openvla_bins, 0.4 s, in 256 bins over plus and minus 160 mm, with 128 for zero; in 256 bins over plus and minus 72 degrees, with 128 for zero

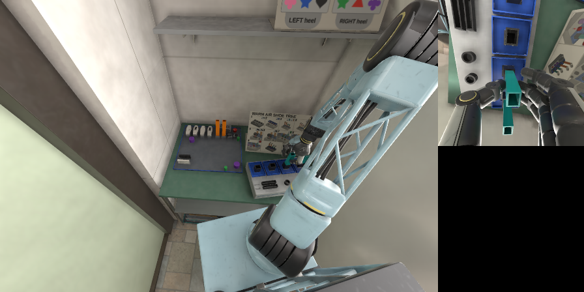R 437 72 953, -5 58 81, -15 -81 57, 17, tips 0 -21 176, 30 28 178, 0 19 179, -30 28 178. Base. Camera 951, 0 -64 -77

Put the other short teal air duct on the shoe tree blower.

128 133 134 128 128 128 3 128 128 128 128 128 128 128 128 128 128 128 128 128 128 128
